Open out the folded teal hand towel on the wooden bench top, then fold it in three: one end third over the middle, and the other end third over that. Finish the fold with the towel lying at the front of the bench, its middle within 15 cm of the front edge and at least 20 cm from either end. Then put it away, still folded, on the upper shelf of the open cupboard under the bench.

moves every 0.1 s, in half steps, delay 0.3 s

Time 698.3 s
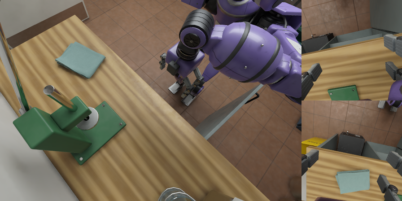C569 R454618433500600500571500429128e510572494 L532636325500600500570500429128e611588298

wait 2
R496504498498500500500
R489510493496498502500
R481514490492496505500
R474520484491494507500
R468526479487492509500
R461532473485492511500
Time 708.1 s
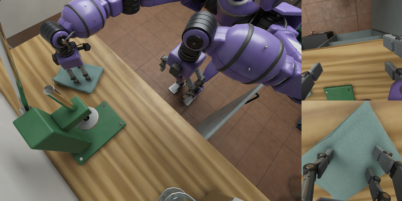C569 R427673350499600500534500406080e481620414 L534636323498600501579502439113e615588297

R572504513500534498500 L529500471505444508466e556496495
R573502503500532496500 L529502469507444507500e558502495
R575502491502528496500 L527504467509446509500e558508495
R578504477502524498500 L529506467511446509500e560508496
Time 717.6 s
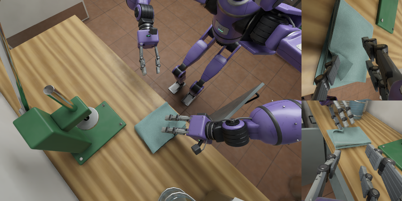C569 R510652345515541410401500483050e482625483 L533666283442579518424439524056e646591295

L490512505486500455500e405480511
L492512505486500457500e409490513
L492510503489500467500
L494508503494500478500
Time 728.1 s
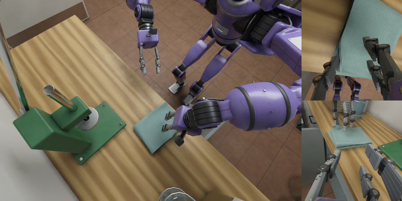C569 R510652345516541410401500483050e482625483 L536666284483598505406482530060e626584297

L510518497497500488500e484508498
L508516497497500486500e482510498
L502512498497500488500
L500508500497500492500
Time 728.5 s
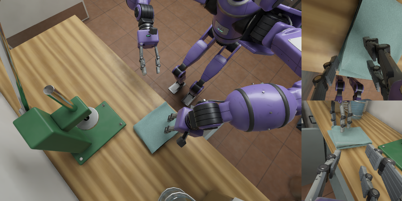C569 R510652345516541410401500483050e482625483 L539669283487599504405487529060e626585297

L500504502498500496500
hold
L500500500
hold
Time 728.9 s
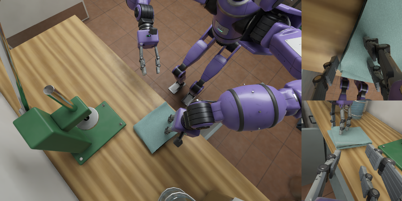C569 R510652345516541410401500483050e482625483 L540672282495600502405495529060e622586297

L500500500500500498490
L500500500500500498490
L498500500500500500490
hold
L500500500500500500490
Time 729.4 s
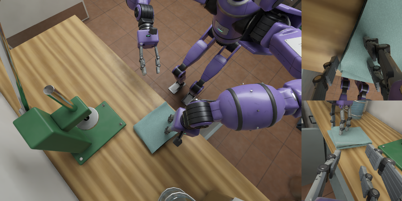C569 R510652345516541410401500483050e482625483 L540672283496600501404496529060e622586297

L502500500500500500490
L500500500500500500490
L500500500500500500490
L500502500500500500490
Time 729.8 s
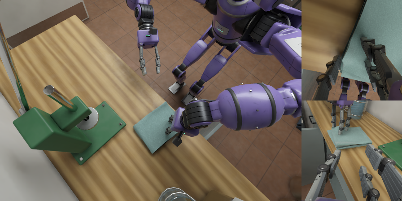C569 R510652345516541410401500483050e482625483 L540672283496600501404496529050e621586297

L500502500500500500490
L500500500500500500490
L500500500500500500490
L502500500500500500490
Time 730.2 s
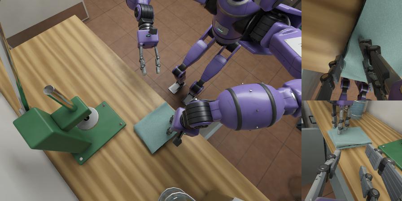C569 R510652345516541410401500483050e482625483 L540672283496600501404496529040e622586297

L502500500500500500490
L500500500500500500490
L500500500500500500490
L500502500500500500490
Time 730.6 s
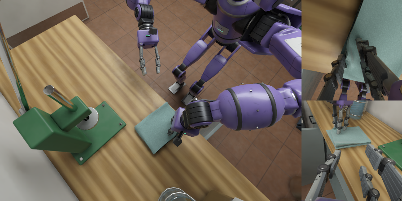C569 R510652345516541410401500483050e482625483 L540672283496600501404496529031e622586297

L500500500500500500490
L500500500500500500490
L500500500500500500490
hold
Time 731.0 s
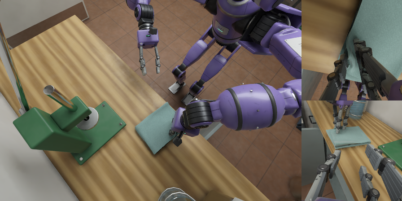C569 R510652345516541410401500483050e482625483 L540672283496600501404496529021e622586297

L500500500500500498494
L500500500500500500495
L500500500500500500494
hold
